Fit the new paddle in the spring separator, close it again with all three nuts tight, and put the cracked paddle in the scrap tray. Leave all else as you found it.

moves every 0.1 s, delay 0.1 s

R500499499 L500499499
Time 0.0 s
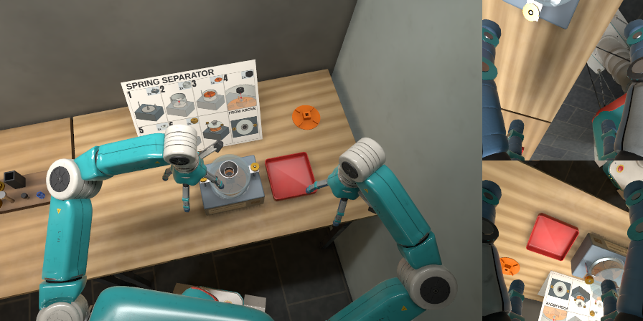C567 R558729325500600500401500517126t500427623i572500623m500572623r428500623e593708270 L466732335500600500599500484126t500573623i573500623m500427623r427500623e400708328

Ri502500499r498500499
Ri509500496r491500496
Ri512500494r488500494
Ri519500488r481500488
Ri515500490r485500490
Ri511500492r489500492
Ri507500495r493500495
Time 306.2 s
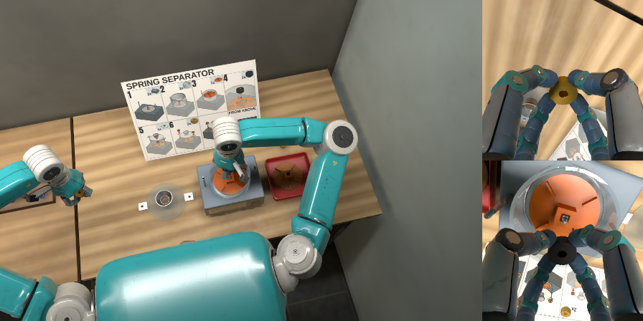C567 R488764357500600500404500528020t500483622i517500623m500516623r483500623e559727361 L381760338500600500401500517020t500516622i515500622m500483622r482500623e334697284

R500511499 Li480497488r521497488
R500507500 Li480497488r521497488
Li480497488r521497488
R500499499 Li480497488r521497488
Li480497488r521497488
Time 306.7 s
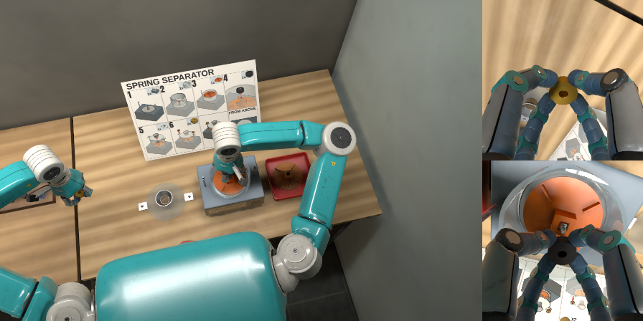C567 R488770357500600500404500528020t500483622i517500623m500516623r483500623e559730361 L381760338500600500401500517020t500516622i515500622m500483622r482500623e334697284

Li480497488r521497488
R500500499500499500500 Li480497488r521497488
R500502499501498500500 Li480497488r521497488
R500504499501497500500 Li480497488r521497488
R500504499500497500500 Li480497488r521497488
R500504498500497499500 Li480497488r521497488
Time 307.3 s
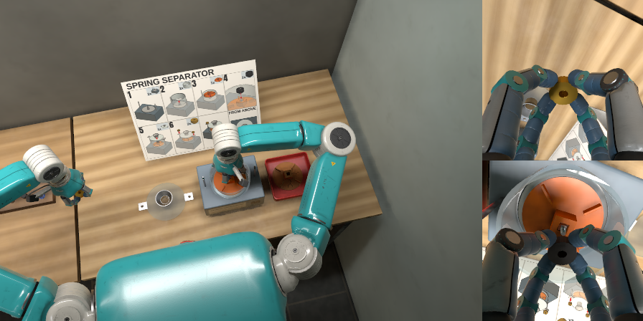C567 R488771357500600500403500524020t500483622i517500623m500516623r483500623e559732362 L381760338500600500401500517020t500516622i515500622m500483622r482500623e334697284

R500504498500497499500 Li480497488r521497488
R500504499500497500500 Li480497488r521497488
R500504499500497500500 Li480497488r521497488
R499503499 Li480497488m501523487r521497488
R499502499 Li480497488m501523487r521497488
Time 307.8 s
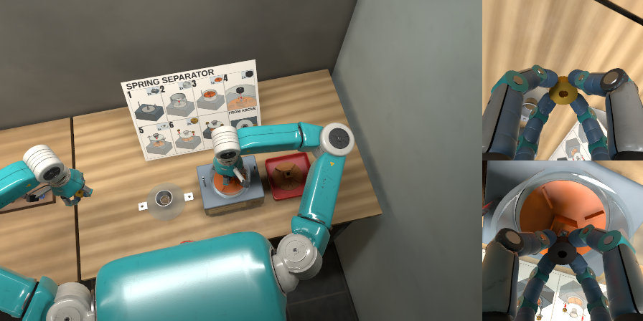C567 R488774357501600500402501519020t500483622i517500623m500516623r483500623e558733362 L381760338500600500401500517020t500516622i515500622m500483622r482500623e334697284

R500502499 Li480497488m501523487r521497488
R501501499 Li480497488m501523487r521497488
R501501500 Li480497488m501523487r521497488
R500501500 Li480497488m501523487r521497488
R500501499 Li480497488m501523487r521497488
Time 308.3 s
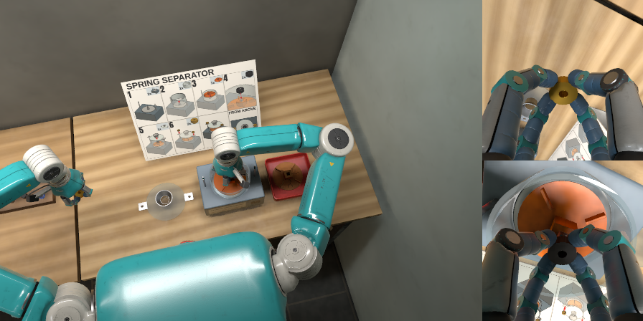C567 R488776357501600500402501519020t500483622i517500623m500516623r483500623e558734362 L381760338500600500401500517020t500516622i515500622m500483622r482500623e334697284

R500501499 Li480497488m501523487r521497488
R500501499 Li480497488m501523487r521497488
R500502500 Li480497488m501523487r521497488
Li480497488m501523487r521497488
R500501499 Li480497488m501523487r521497488
